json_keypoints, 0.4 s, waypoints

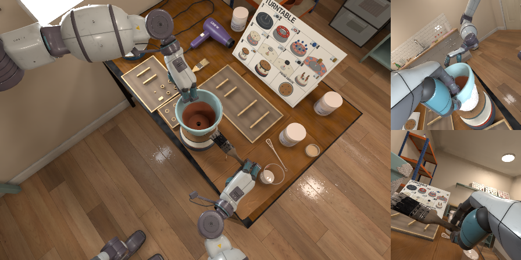R 740 -56 884, 68 20 -70, 73 -16 66, 14, tips 21 42 152, 33 76 153, 8 76 153. L 744 270 996, -1 -14 -99, 9 99 -14, 0, tips 21 -47 152, 33 -66 154, 9 -66 153. Base. Camera 513 -40 1695, 22 26 -94, 73 -68 -1
{"right": {"points": [657.8, -79.8, 968.1, 727.2, -52.8, 872.5, 751.9, -58.3, 894.8], "thumb": [20.7, 41.5, 152.0], "index": [33.2, 75.6, 153.4], "middle": [8.3, 75.7, 153.3]}, "left": {"points": [745.1, 286.7, 1115.2, 744.5, 280.0, 995.0, 742.8, 260.2, 997.7], "thumb": [21.0, -46.8, 152.3], "index": [32.7, -65.8, 154.1], "middle": [9.5, -66.3, 153.3]}, "base": [0.0, 0.0, 0.000]}

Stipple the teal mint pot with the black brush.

{"right": {"points": [667.7, -69.8, 943.6, 740.0, -36.9, 853.1, 754.9, -39.8, 866.2], "thumb": [24.7, 64.5, 144.0], "index": [32.2, 66.1, 150.5], "middle": [7.9, 65.4, 149.0]}, "left": {"points": [744.8, 286.9, 1114.5, 744.7, 280.2, 994.3, 743.0, 260.5, 997.1], "thumb": [22.9, -65.7, 145.3], "index": [31.1, -57.5, 150.9], "middle": [8.3, -58.2, 149.2]}}
